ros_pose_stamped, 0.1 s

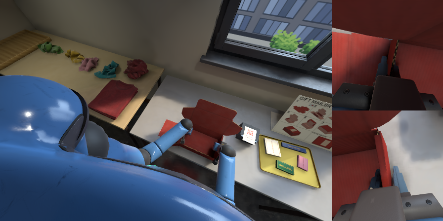R 471 -186 785, 41 1 -91, 2 -100 0, 26. L 483 63 778, 24 0 -97, 0 -100 0, 7. Base. Camera 87 30 1662, 48 23 -84, 43 -90 0
right_pose: {position: {x: 0.4705, y: -0.1859, z: 0.7853}, orientation: {x: -0.977, y: -0.009, z: -0.212, w: 0.004}}
right_gripper: {position: 0.0259}
left_pose: {position: {x: 0.4835, y: 0.0628, z: 0.7777}, orientation: {x: -0.992, y: -0.001, z: -0.123, w: 0.002}}
left_gripper: {position: 0.0066}
base: {forward: 0.0000, left: 0.0000, turn_left: 0.000}

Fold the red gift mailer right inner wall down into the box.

right_pose: {position: {x: 0.4710, y: -0.1846, z: 0.7811}, orientation: {x: -0.977, y: -0.005, z: -0.212, w: 0.001}}
left_pose: {position: {x: 0.4828, y: 0.0645, z: 0.7676}, orientation: {x: -0.992, y: -0.002, z: -0.126, w: 0.009}}
left_gripper: {position: 0.0004}
